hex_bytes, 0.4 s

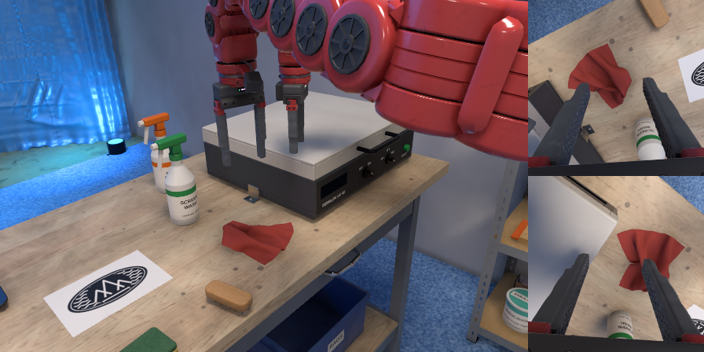R 57 337 859, 0 100 0, -28 0 -96, 59. L -52 296 700, 1 100 -1, -90 1 -45, 59. Camera 553, -2 44 90, 100 5 0

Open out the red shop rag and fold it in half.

7D78758518038034D64338057E89807F58169D7431
